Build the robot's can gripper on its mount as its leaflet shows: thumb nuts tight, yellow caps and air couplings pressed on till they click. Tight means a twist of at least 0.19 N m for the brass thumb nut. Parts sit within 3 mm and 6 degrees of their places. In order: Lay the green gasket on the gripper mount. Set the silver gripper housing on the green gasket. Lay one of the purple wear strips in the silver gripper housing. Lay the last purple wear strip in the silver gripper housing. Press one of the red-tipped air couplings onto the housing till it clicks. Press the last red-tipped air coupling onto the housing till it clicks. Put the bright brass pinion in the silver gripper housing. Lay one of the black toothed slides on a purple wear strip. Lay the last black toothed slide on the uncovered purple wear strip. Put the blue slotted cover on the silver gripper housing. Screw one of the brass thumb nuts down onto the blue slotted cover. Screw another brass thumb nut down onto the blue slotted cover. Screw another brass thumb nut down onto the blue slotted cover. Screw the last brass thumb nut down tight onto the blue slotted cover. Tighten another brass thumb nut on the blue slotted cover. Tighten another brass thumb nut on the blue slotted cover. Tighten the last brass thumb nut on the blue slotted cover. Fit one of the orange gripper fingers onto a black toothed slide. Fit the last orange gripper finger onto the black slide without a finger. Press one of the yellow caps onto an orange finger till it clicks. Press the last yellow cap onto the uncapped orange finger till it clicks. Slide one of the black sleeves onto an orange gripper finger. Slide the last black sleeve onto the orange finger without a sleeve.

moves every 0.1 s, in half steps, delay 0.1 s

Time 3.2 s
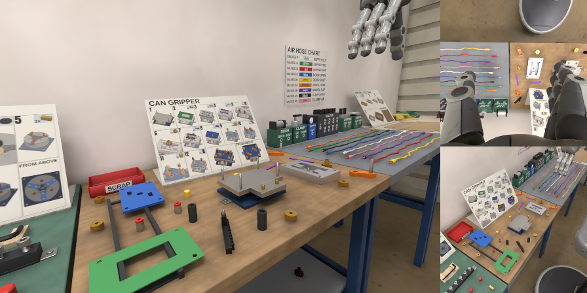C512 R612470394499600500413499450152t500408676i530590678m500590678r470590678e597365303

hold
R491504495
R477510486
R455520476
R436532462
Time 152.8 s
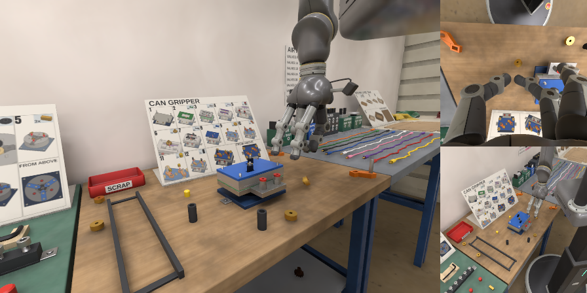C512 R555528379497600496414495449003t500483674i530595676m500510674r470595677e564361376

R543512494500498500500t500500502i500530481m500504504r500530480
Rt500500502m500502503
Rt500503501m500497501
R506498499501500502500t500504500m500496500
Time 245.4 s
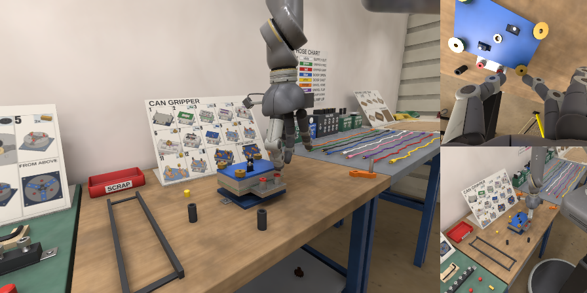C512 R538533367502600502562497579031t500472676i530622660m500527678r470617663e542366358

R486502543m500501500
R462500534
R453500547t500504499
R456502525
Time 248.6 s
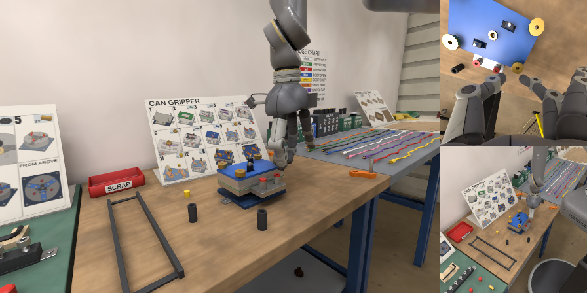C512 R540533369502600502562497579024t500473676i530622660m500520677r470619662e544366359

R464502533m500506501e430514465
R454500544t500501499
R457500536t500505498
R458500490t500506498
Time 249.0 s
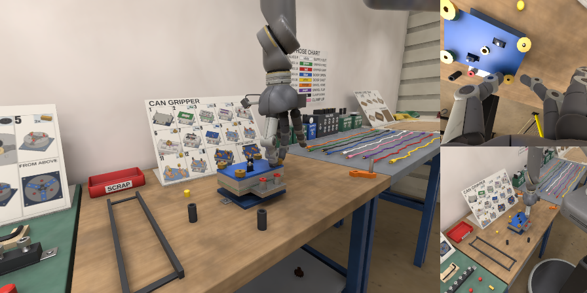C512 R535533376502600501562498579033t500468677i530622660m500524678r470619662e532368353

R473500453t500503499
R509500455t500501500
R536502467
R546502460
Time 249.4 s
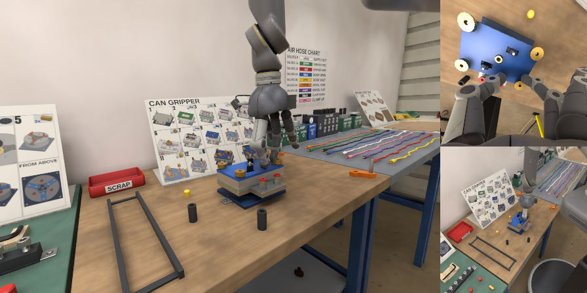C512 R530533372502600503562497579032t500473675i530622660m500528678r470619662e530368350

R545500472
R543498514m500494499
R528500545m500498500
R491502541
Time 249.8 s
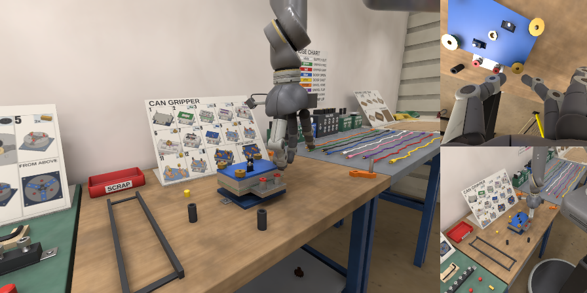C512 R540533369502600502562497579030t500473676i530622660m500526678r470619662e544366360

R465502530
R453500542
R454500531
R456498489t500506499
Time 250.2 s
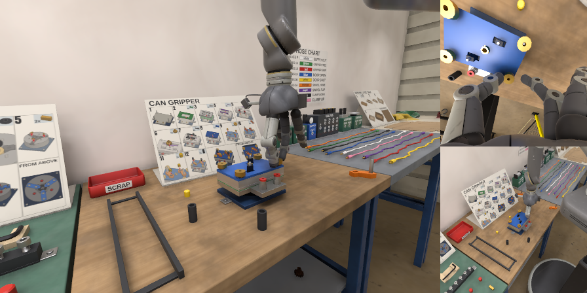C512 R535534376502600501562498579034t500468677i530622660m500525678r470619662e533368354

R471498454t500502500
R507498456
R536500467
R551500463
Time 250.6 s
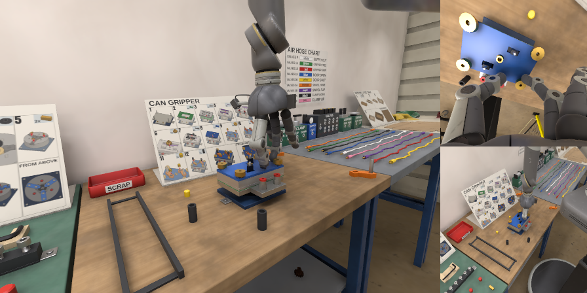C512 R529533371502600503562497579033t500473676i530622660m500529679r470619662e529368350

R547498473m500492499
R542498517m500492498
R527502547m500498500
R492504543
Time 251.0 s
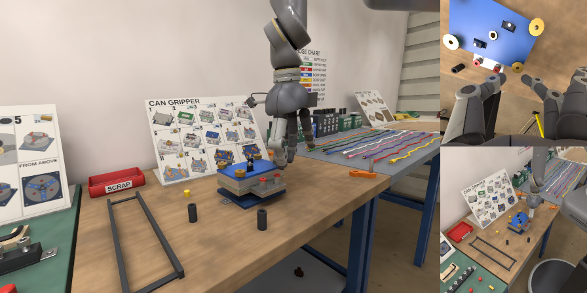C512 R540533369502600502562497579029t500473676i530622660m500525678r470619662e544366359

R465502530m500501500
R453498542t500502499
R456500534t500506499
R458502490t500507498
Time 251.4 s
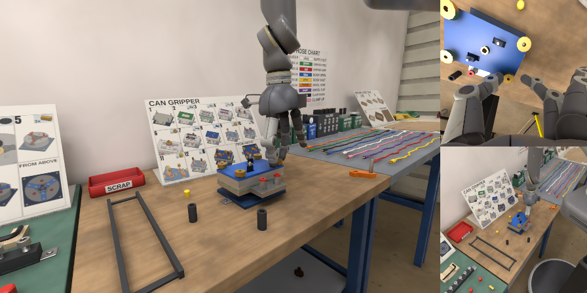C512 R535533376502600501562498579034t500468677i530622660m500525678r470619662e532368353

R474500455t500503499
R509498455
R537500464t500499500
R546502460
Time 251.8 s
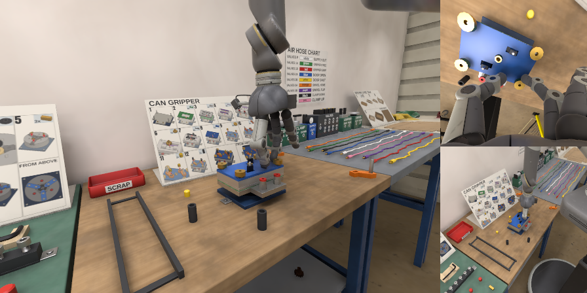C512 R530533372502600503562497579032t500473676i530622660m500528679r470619662e530368350

R542500471m500493499
R543500514
R528502545m500498499
R490502543m500501500
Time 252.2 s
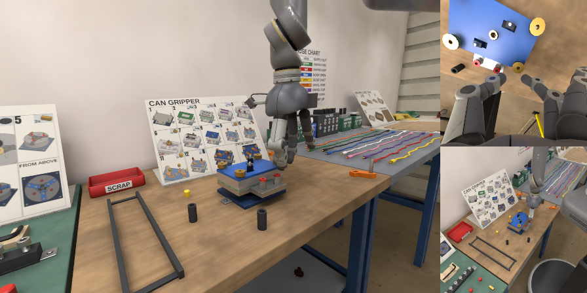C512 R541534370502600502562497578029t500473676i530622660m500525678r470619662e544366360

R462500534m500501500
R453498542
R455498532
R457500486t500505499
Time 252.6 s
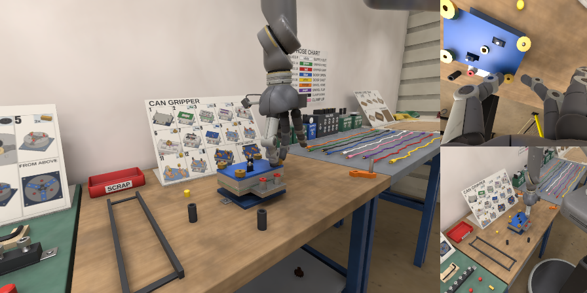C512 R535533376501600501562498579034t500468676i530622660m500525678r470619662e533368354

R471498454
R510498457t500501500
R531502476
R528502488
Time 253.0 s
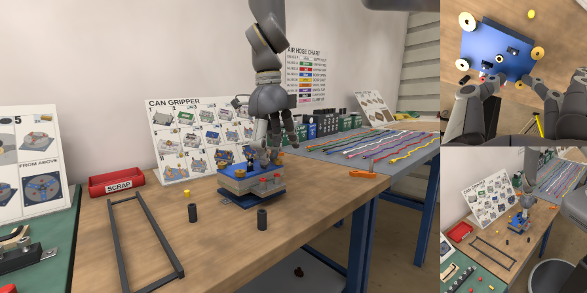C512 R530533371502600503562497579033t500472676i530622660m500529679r470619662e530367350

Rm500494499
Rm500494499
Rm500492498
R505502491m500490498
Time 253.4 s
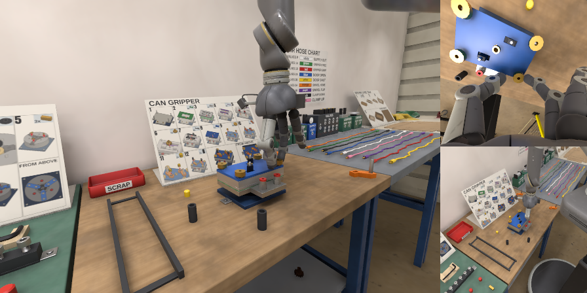C512 R533533370502600502562497579036t500472676i530622660m500532679r470619662e534367353

R519504474m500489497
R531502471m500489497
R541500509m500489497
R534500544m500497499
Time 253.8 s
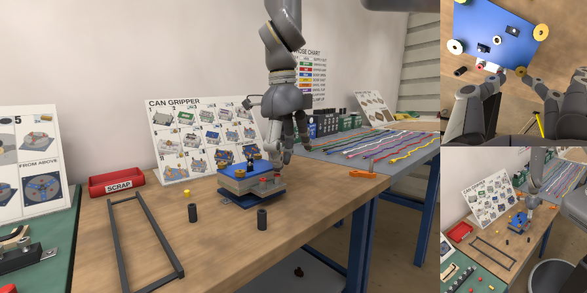C512 R537534366502600502562497579029t500472676i530622660m500524677r470619662e542366359

R500500546m500503501
R465500535m500505502
R453498538
R456498539
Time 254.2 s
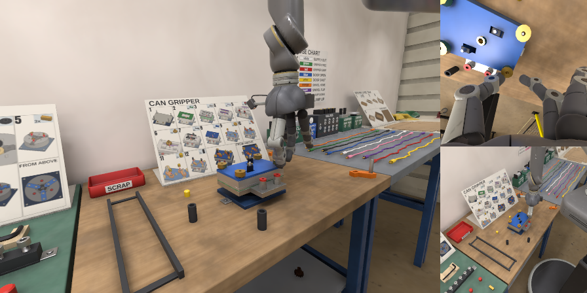C512 R538534373502600501562498579031t500468677i530622660m500523677r470619662e537367356

R438498514
R460506463t500504499m500501500
R499498452t500501500
R536498463
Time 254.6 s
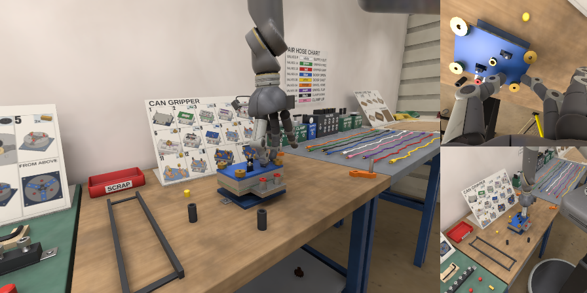C512 R529534374502600501562498579029t500473675i530622660m500525678r470619662e527369348

R549500462
R545498468m500492498
R543496508m500492498
R533500542m500498499
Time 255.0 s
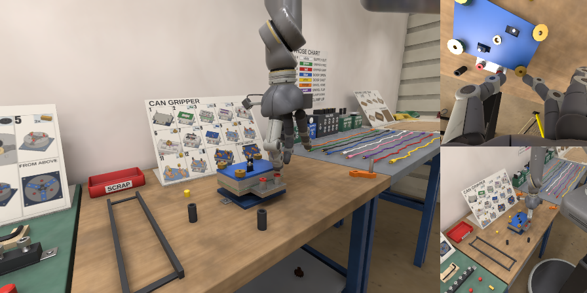C512 R537533367502600502562497579032t500472676i530622660m500527678r470619662e542366358

R499502544
R467502534
R453500538m500501501
R453502538
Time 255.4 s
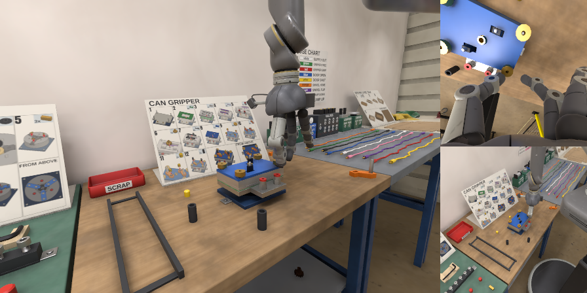C512 R538533373501600501562499579033t500469677i530622660m500525677r470619662e537367356

R457502501t500506499
R467500458t500503499
R500498454
R531502467
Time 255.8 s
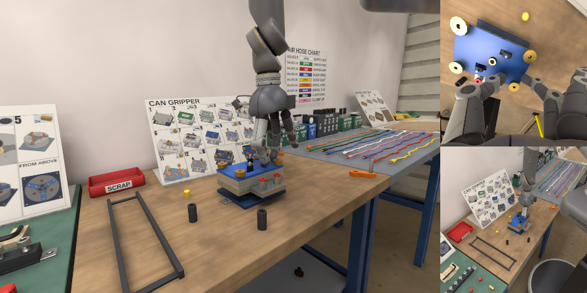C512 R529534374502600501562498578030t500473676i530622660m500526678r470619662e527369348

R546504465m500498499
R550502463t500499500
R545498504m500493498
R534498544m500497499
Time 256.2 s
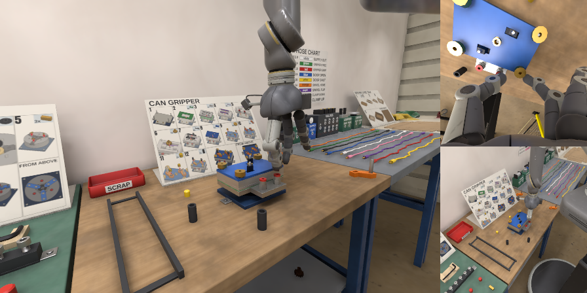C512 R537534367502600502562497579031t500473675i530622660m500528678r470619662e542366358

R498502546m500499500
R469502533e431514462
R456498539t500502500
R453498538
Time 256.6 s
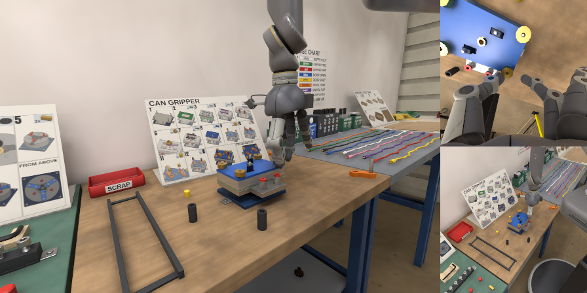C512 R538534373502600501561498579034t500468676i530622660m500525678r470619662e537368356

R455502497t500506499
R465502459
R500500454t500501500
R533502466
